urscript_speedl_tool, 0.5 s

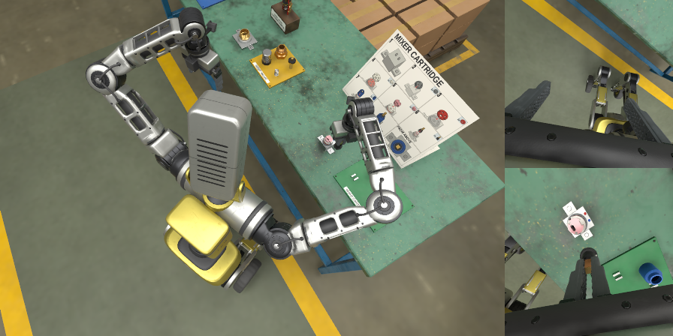R 314 931 470, 0 100 0, 98 0 18, 9. L -156 760 615, 0 100 0, 78 0 -62, 110. Base. Camera 1048, 0 93 37, 100 1 0

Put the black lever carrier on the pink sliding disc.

speedl(in_tool([0.091, -0.022, 0.021, 0.00, 0.00, -0.61]), a=5) # right
rq_move(241) # right
speedl(in_tool([0.000, 0.000, 0.000, 0.00, 0.00, 0.00]), a=5) # left
rq_move(0) # left
set_base([0.000, 0.000, 0.000])
